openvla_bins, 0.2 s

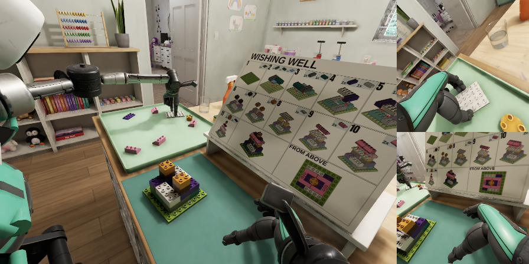R 98 180 364, -52 37 77, 71 -31 63, 96, tips 15 -12 123, 21 106 124, 4 106 125, -13 107 122, -28 104 102. L -127 -113 962, -4 87 49, 26 48 -84, 51, tips 15 -10 124, 21 -77 126, 4 -76 126, -10 -41 66, -22 -39 59. Camera 393, 4 -88 -48

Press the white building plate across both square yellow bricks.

128 128 128 128 128 128 255 128 128 128 128 128 128 128 128 128 128 128 128 128 128 128 128 128 127 127 150 140 159 128 132 128 128 122 127 128 122 127 128 128 128 128 128 128
